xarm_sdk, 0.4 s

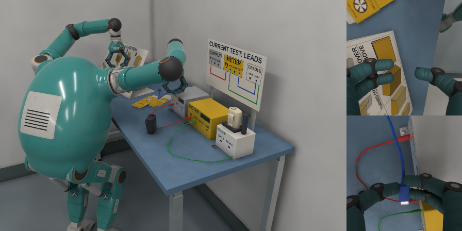R 262 -423 131, 0 0 -100, 65 -76 0, 8, tips 0 -15 129, 12 7 130, -12 13 131. L 384 -30 187, 0 0 -100, -73 68 0, 29, tips 0 24 129, 12 -23 131, -12 -23 131. Base. Camera -1025 -903 668, 84 32 -43, 36 -93 1
right.set_servo_cartesian([262.5, -422.8, 131.4, 180.0, 0.0, 40.4])
right.set_gripper_position(53)
right.move_thumb(0.0, -14.9, 129.4)
right.move_index(11.5, 7.0, 130.3)
right.move_middle(-11.5, 13.1, 130.5)
left.set_servo_cartesian([383.6, -30.0, 187.5, -179.8, 0.1, -132.9])
left.set_gripper_position(196)
left.move_thumb(0.0, 23.5, 129.3)
left.move_index(11.5, -22.5, 130.9)
left.move_middle(-11.5, -22.6, 130.7)
base.move(0.0, 0.0, 0.0)

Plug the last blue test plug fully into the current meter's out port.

right.set_servo_cartesian([262.4, -422.6, 131.5, 180.0, 0.1, 40.5])
right.set_gripper_position(0)
right.move_thumb(0.0, 4.6, 115.4)
right.move_index(11.5, -8.9, 119.9)
right.move_middle(-11.5, -4.4, 120.3)
left.set_servo_cartesian([383.5, -29.8, 187.5, -179.7, 0.1, -132.9])
left.set_gripper_position(199)
left.move_thumb(0.0, 24.2, 130.2)
left.move_index(11.5, -22.7, 131.0)
left.move_middle(-11.5, -22.5, 130.8)
base.move(-53.7, -49.5, -8.2)
